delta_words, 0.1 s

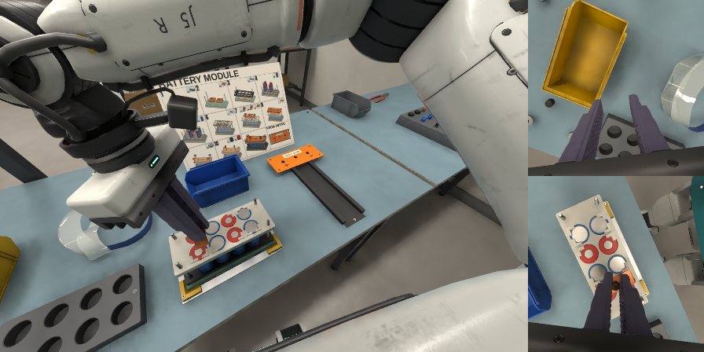R -114 283 150, 22 98 -2, -9 0 -100, 11. L -509 279 93, 0 100 0, 48 0 88, 38. Base. Camera 426, 0 71 70, 100 0 0

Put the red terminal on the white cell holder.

R left 11 down 14 tipleft 1 close 11 L right 0 tipaway 0 B500500500
